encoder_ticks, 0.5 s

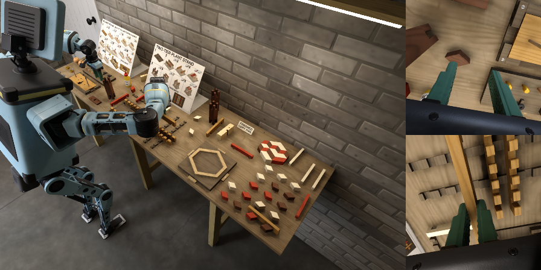R joints 108 55 -96 100 -91 84 -44, 493 -309 104, 0 0 -100, -100 1 0, 11. L joints 123 49 -113 109 -85 75 57, 463 251 115, 0 0 -100, 0 100 0, 44. Torso joints 470. Base. Camera -152 -1156 1076, 51 44 -74, 65 -76 0
3275,2668,957,3184,1011,3005,1544,11,3442,2606,760,3283,1082,2906,2693,44,470,0,0,2048

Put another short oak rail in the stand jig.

3354,2541,984,3166,1077,3073,1381,0,3449,2608,763,3287,1083,2910,2694,44,467,0,0,2048
